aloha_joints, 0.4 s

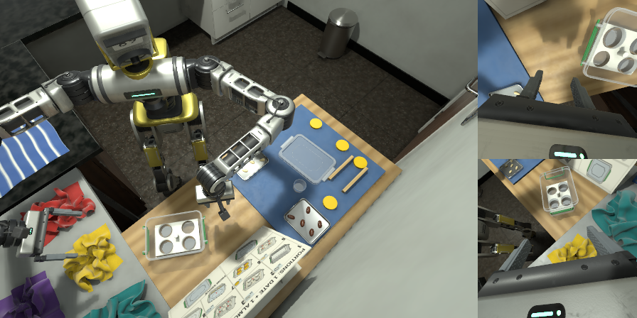R joints 102 54 -102 75 -39 77 -76, 510 -226 199, -1 71 -71, 100 2 0, 110. L joints 96 45 -93 100 -85 91 56, 457 193 129, 1 0 -100, 1 -100 0, 56. Torso joints 394. Base. Camera 725 230 960, -45 6 -89, 15 99 -1
[1.684, 0.779, -1.621, 1.741, -1.492, 1.583, 0.972, 0.50, 1.784, 0.949, -1.777, 1.308, -0.684, 1.343, -1.335, 1.00, 0.394, 0.000, 0.000, 0.000]

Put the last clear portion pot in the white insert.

[1.686, 1.038, -1.643, 1.799, -1.509, 1.588, 0.770, 0.61, 1.780, 0.949, -1.778, 1.309, -0.685, 1.339, -1.338, 1.00, 0.396, 0.000, 0.000, 0.000]
